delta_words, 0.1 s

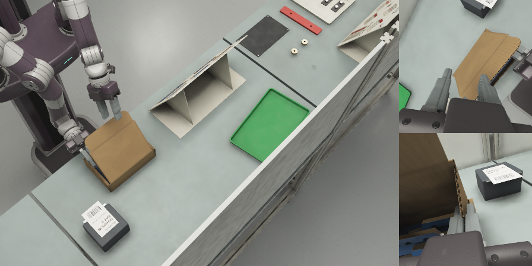R -332 1477 695, 65 17 -74, -76 5 -65, 6. L -253 1281 783, 21 85 -47, -88 38 30, 44. Base. Camera 1578, 3 87 49, 100 -4 0

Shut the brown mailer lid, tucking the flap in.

R down 1 tipaway 0 close 3 L right 8 down 6 near 11 tipaway 6 cw 7 tipright 2 B500500500
